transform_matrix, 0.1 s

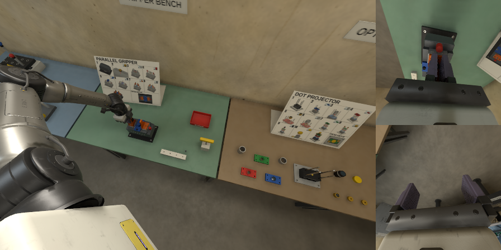R 368 -456 409, 0 0 -100, 0 -100 0, 94. L 253 591 144, 0 0 -100, 86 51 0, 9. Base. Head 45 64. Camera 204 44 941, 31 31 -90, 71 -71 0
right matrix: 1.000 0.001 0.000 0.368 0.001 -1.000 0.000 -0.456 0.000 0.000 -1.000 0.409; gripper: 0.094
left matrix: -0.506 0.862 -0.003 0.253 0.862 0.506 -0.001 0.591 0.001 -0.003 -1.000 0.144; gripper: 0.009
base: 0.000 0.000 0.000
head: 0.784 1.119

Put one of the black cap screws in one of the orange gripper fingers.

left matrix: -0.507 0.862 -0.002 0.253 0.862 0.507 0.000 0.591 0.001 -0.002 -1.000 0.141; gripper: 0.000
